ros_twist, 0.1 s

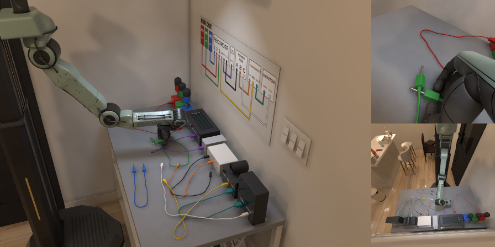R 572 -3 800, -24 -1 -97, 0 100 -1, 12, tips 22 34 129, 23 79 131, 8 53 90, -14 48 79. Base. Camera 211 -1566 1894, 26 81 -52, 95 -32 -1

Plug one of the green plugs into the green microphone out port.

twist: {linear: {x: 0.000, y: 0.000, z: 0.000}, angular: {x: 0.00, y: 0.00, z: 0.00}}
gripper: {position: 0.009}
thumb: {thumb_x: 0.001, thumb_y: 0.020, thumb_z: 0.000}
index: {index_x: 0.005, index_y: -0.024, index_z: 0.001}
middle: {middle_x: 0.000, middle_y: 0.000, middle_z: 0.000}
ring: {ring_x: 0.000, ring_y: 0.000, ring_z: 0.000}
cmd_vel: {linear: {x: 0.000, y: 0.000}, angular: {z: 0.00}}
